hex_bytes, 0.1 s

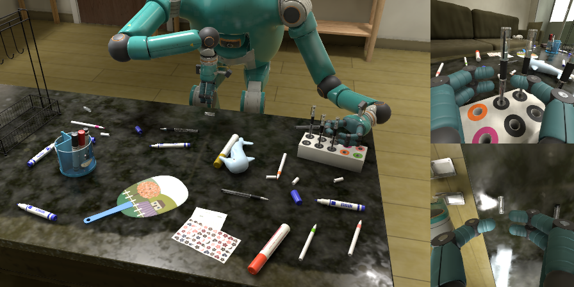R -21 761 1384, 0 100 0, -25 0 -97, 18, tips 0 -18 130, 12 17 131, -12 17 131. L 361 727 1096, -79 0 -61, -61 0 79, 22, tips 0 20 129, 12 -19 131, -12 -19 130. Base. Camera 1277, 0 57 82, 100 0 0

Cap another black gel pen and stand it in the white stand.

800800800800800800DAC8008008008008008008008008008167FC7BB8007E4839D498007F4800800800800800800800800800800
